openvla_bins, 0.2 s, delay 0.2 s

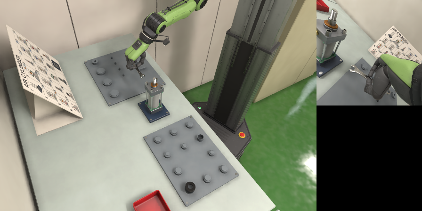R -105 -170 1147, -12 58 81, -79 44 -43, 0, tips 18 34 107, 19 55 108, 7 44 64, -10 42 57. Base. Camera 881, 3 -64 -77

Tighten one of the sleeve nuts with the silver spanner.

131 126 116 127 124 126 1 128 128 128 128 128 128 128 128 128 128 128 128 128 128 128
